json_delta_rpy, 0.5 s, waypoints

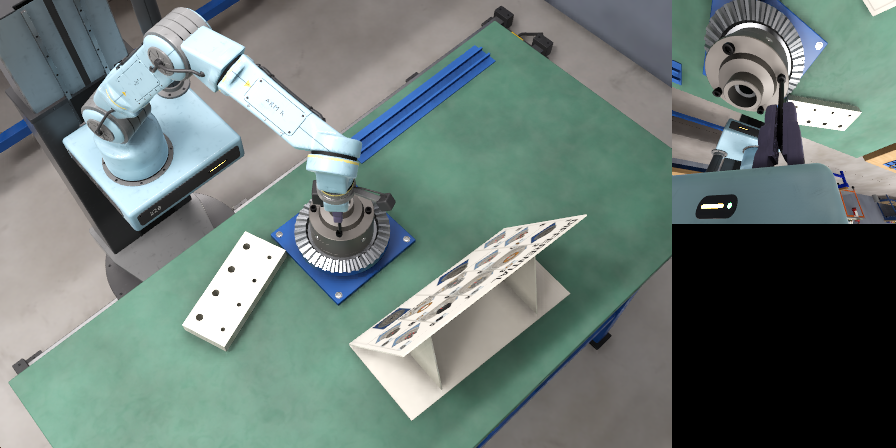R 603 157 208, 0 0 -100, 70 -71 0, 5. Base. Camera 1176 -290 1453, -39 30 -87, 66 75 -4

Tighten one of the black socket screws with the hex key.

{"arm": {"position": {"x": -0.5, "y": -0.2, "z": -8.6}, "rotation": {"roll": 0.0, "pitch": 0.0, "yaw": 0.3}, "grip": 0.00}}
